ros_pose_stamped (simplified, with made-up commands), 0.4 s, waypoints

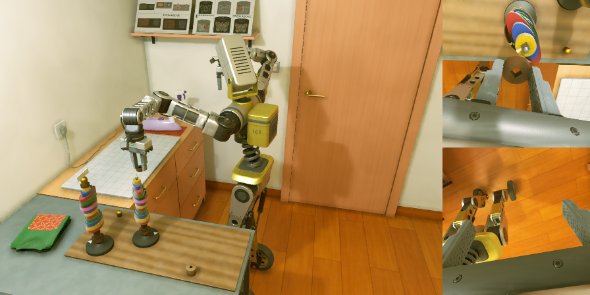R 273 -297 1256, 0 0 -100, 0 -100 0, 110. L 234 593 1204, 0 0 -100, 100 -4 0, 33. Base. Camera -535 1504 1894, 37 -80 -47, -91 -41 -2
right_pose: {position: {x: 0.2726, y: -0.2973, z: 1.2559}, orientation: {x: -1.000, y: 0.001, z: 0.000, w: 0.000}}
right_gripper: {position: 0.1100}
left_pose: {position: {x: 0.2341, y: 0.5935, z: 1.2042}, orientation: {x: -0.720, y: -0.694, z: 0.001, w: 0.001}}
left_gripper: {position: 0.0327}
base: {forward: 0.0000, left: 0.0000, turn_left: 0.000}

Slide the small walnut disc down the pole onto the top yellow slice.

right_pose: {position: {x: 0.2726, y: -0.2974, z: 1.2558}, orientation: {x: -1.000, y: 0.001, z: 0.000, w: 0.000}}
left_pose: {position: {x: 0.2411, y: 0.6075, z: 1.2002}, orientation: {x: -0.724, y: -0.689, z: 0.001, w: 0.001}}
left_gripper: {position: 0.0317}
